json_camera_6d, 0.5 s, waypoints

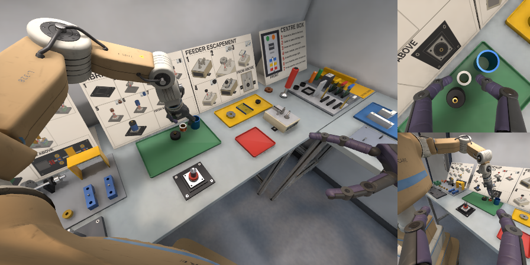R 260 58 337, -93 0 36, 27 -67 69, 126, tips 0 -74 146, 0 74 147. L -73 -46 714, 9 36 93, 98 16 -15, 44, tips 0 31 146, 0 -30 147. Base. Camera 549, 0 -68 -74
{"right": {"position": [0.260, 0.058, 0.337], "rotation": [-0.238, -0.738, -0.631, 0.267, -0.674, 0.688], "gripper": 0.126, "thumb": [0.000, -0.074, 0.146], "index": [0.000, 0.074, 0.147]}, "left": {"position": [-0.073, -0.046, 0.714], "rotation": [0.203, -0.920, 0.335, 0.976, 0.160, -0.151], "gripper": 0.044, "thumb": [0.000, 0.031, 0.146], "index": [0.000, -0.030, 0.147]}, "base": [0.000, 0.000, 0.000]}

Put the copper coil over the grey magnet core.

{"right": {"position": [0.260, 0.058, 0.337], "rotation": [-0.239, -0.738, -0.631, 0.267, -0.675, 0.688], "gripper": 0.126, "thumb": [0.000, -0.074, 0.146], "index": [0.000, 0.074, 0.147]}, "left": {"position": [-0.073, -0.028, 0.734], "rotation": [0.202, -0.920, 0.334, 0.976, 0.160, -0.151], "gripper": 0.024, "thumb": [0.000, 0.019, 0.146], "index": [0.000, -0.018, 0.147]}, "base": [0.000, 0.000, 0.000]}
